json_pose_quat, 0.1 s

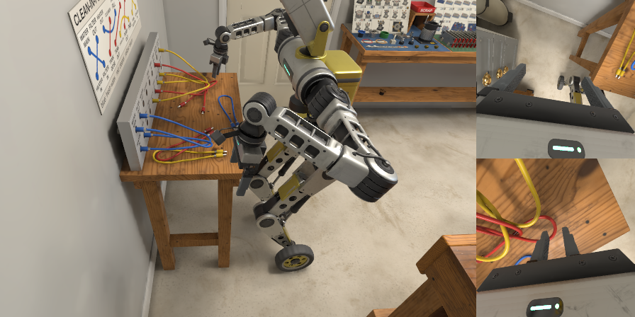R 315 -482 846, 16 -9 -98, -49 -87 0, 27. L 337 380 1012, 20 0 -98, 0 -100 0, 110. Base. Camera 442 920 1590, -14 -71 -69, -99 15 4
{"right": {"position": [0.315, -0.482, 0.846], "rotation": [0.024, 0.963, -0.253, 0.092], "gripper": 0.027}, "left": {"position": [0.337, 0.380, 1.012], "rotation": [0.001, -0.995, 0.000, -0.098], "gripper": 0.110}, "base": [0.000, 0.000, 0.000]}

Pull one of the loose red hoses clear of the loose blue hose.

{"right": {"position": [0.322, -0.482, 0.817], "rotation": [0.017, 0.965, -0.254, 0.069], "gripper": 0.022}}
